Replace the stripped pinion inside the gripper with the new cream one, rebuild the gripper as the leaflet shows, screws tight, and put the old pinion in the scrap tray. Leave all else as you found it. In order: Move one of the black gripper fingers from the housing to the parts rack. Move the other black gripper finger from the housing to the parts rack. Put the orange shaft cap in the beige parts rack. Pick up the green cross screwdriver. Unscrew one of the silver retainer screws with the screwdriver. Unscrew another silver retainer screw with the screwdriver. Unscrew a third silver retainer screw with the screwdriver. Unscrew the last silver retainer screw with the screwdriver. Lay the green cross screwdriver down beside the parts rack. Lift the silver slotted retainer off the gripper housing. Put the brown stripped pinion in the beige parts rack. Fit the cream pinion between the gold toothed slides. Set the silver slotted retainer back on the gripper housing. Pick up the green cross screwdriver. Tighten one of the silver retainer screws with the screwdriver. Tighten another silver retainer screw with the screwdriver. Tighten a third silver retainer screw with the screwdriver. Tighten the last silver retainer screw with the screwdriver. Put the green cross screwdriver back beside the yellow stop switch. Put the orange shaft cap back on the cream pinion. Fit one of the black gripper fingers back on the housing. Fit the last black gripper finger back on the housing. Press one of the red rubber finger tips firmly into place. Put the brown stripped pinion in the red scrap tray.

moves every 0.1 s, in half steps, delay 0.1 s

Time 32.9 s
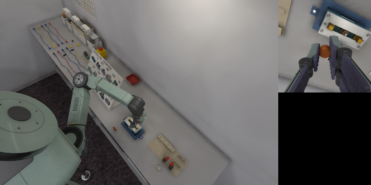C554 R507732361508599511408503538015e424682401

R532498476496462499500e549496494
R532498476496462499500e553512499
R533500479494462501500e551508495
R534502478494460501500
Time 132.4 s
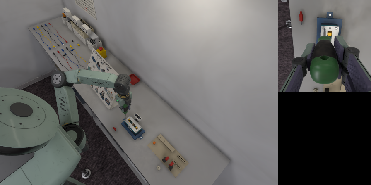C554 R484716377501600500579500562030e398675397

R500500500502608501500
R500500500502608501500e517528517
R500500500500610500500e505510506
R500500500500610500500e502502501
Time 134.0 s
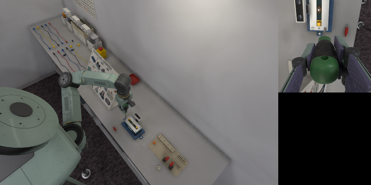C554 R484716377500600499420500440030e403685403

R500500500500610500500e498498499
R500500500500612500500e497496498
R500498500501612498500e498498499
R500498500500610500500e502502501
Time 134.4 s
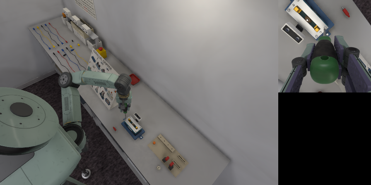C554 R484716377500600500401500515030e403684403

R500500500500602500500e497494498
R500508500500564500500e493492495
R500514500500526500500e494498498
R500512500500506500500
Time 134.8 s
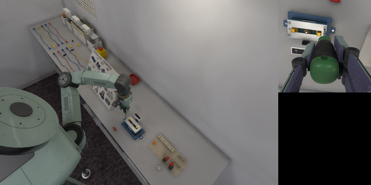C554 R484717377500600500426500567030e402684403

hold
hold
R500504500
hold
hold
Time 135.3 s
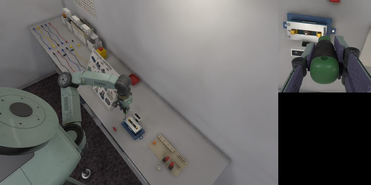C554 R484718377500600499427500568030e402684403

R498506499500484500500
R497506498500464500500
R497506498500434500500
R498506499500408500500
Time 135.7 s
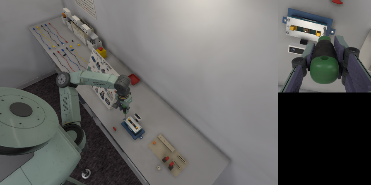C554 R484718377501600500416501555030e401683402

R501506498499394502500e487468481
R501506498499392502500e498494496
R500506500499392502500e502506504
R500506500497392500500e499504502
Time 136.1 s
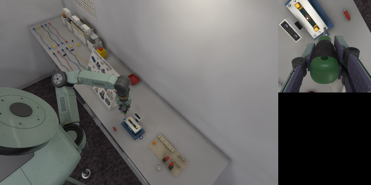C554 R484718377500600501401500483030e398676398

R500506500498392499500e497502500
R501506498498390499500e498500499
R501506498498392499500e497498498
R500506500498392499500e497498498
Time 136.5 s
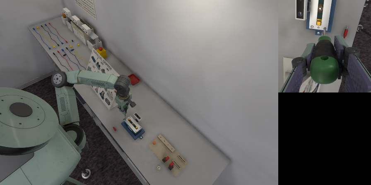C554 R483718377500600501441500419030e398676398

R500506500498392499500e498506503
R500506500498392499500e499510504
R501506498498390499500e499506502
R501506498500390500500e497502500
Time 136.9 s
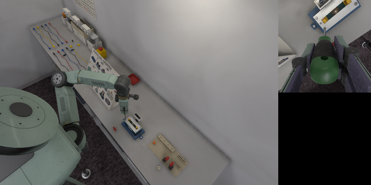C554 R483718377500600500513500401030e398676398

R501506498500390500500e499506504
R500506500498394499500e498510506
R500506500498394499500e494504501
R502506501500390500500e497502500
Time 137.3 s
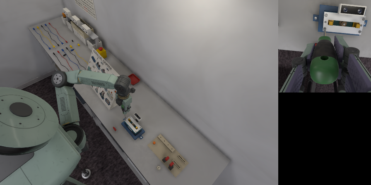C554 R483718377500600500579500438030e398676398

R502506501500392500500e500506503
R500506500500394500500e499508504
R500506500500394500500e499504502
R500506500500394500500e498500499
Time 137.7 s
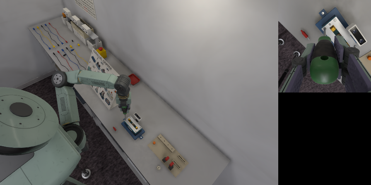C554 R483718377500600500599500510030e398676398

R500506500500390500500e492478484
R500504500500396500500e494482488
R502498501502432501500e500494497
R503492500502482501500
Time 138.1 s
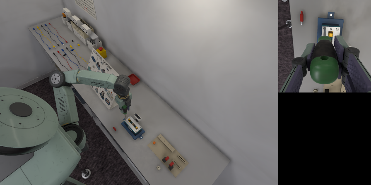C554 R483718376501600500567500574030e397674396

R502490501500540500500
R500494500500584500500
R500500500500604500500e521548529
R502502501500606500500
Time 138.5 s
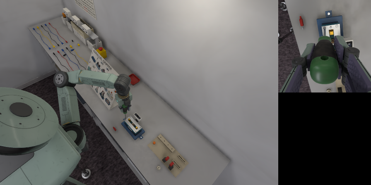C554 R484716377500600500589500545030e399678400

R500500500500608500500e517530517
R500500500500610500500e505510506
R500500500500610500500e500500500
R500500500500612500500e500500500
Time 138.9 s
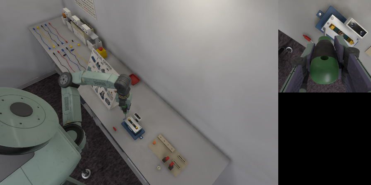C554 R484717377500600500595500470030e403685403

R500498500500612500500e498496499
R500498500500608500500e498496499
R500500500501608498500e498500499
R500500500500610500500e499504502
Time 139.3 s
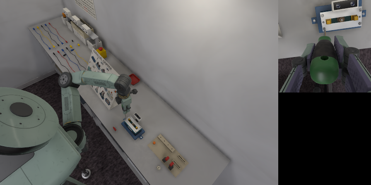C554 R484716377500600500545500411030e403684403

R500500500500610500500e498498499
R500500500500610500500e497494498
R500500500500610500500e497500500
R500500500500610500500e500504503
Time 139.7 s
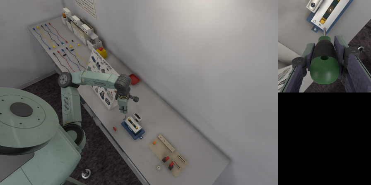C554 R484716377500600500468500405030e402684403

R500500500500612500500e498498499
R500498500500610500500e497496498
R498498499500608500500e500500500
R500500500500608500500e502502501
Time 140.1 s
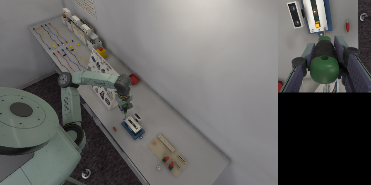C554 R484716377500600500410500457030e402684403

R500500500500612500500e498498499
R500500500500610500500e497496498
R500498500500610500500e500500500
R500502500500602500500e500500500
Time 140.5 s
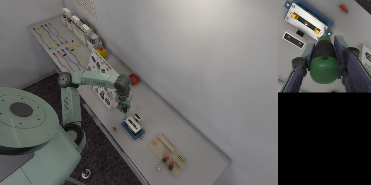C554 R484716377500600500406500533030e402684403

R500508500500568500500
R500512500500526500500
R501510498e497502500
hold
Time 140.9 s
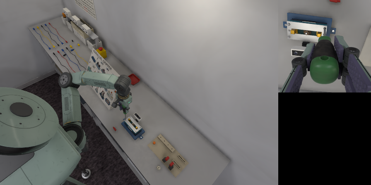C554 R484718377500600500426500568030e402685403

hold
R500506500498484499500
R497506500498464499500
R498506499500434500500
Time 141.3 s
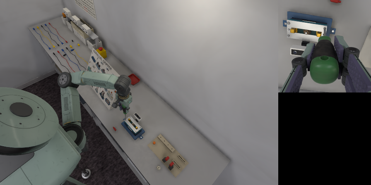C554 R484718377500600500422500562030e402684403

R500506500499408502500
R500506500499396502500e485466480
R500506500499392502500e493488493
R500506500499390502500e497496498
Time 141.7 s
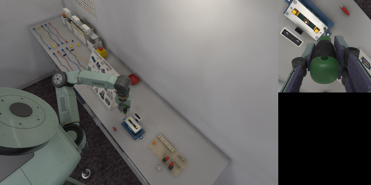C554 R484718377501600500400501504030e398677398

R500506500497390500500e498500499
R498506499499390502500e500504503
R501506498499392502500e501508506
R501506498497390500500e500504503
